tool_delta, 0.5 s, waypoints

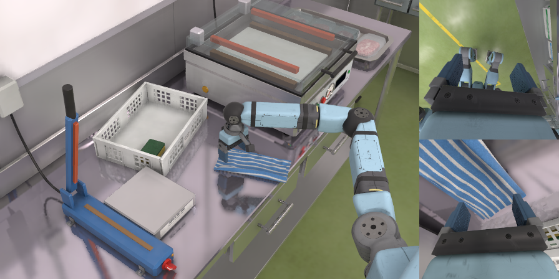R 94 1168 1257, 1 100 0, -75 1 -66, 84. L -30 1040 435, 0 100 0, -15 0 99, 94. Camera 2071, 1 66 75, 100 -1 0

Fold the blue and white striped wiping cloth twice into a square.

R488519508500500461500 L500500500
